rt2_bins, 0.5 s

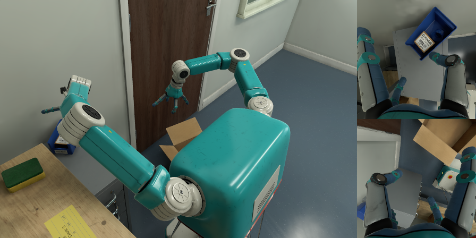R 505 -206 745, 14 11 -98, -87 49 -6, 77, tips 0 -45 123, 96 0 108, 0 45 123, -89 0 114. L 673 252 810, 33 25 -91, 60 -80 0, 70, tips 0 42 123, 96 0 108, 0 -42 123, -96 0 109. Camera -133 567 1545, 45 -60 -66, -76 -65 7

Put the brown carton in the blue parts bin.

0 128 128 128 128 128 128 97 128 128 128 128 128 128 128 128 128 128 128 128 125 128 130 128 128 128 112 128 128 128 128 128 128 128 128 128 128 128 128
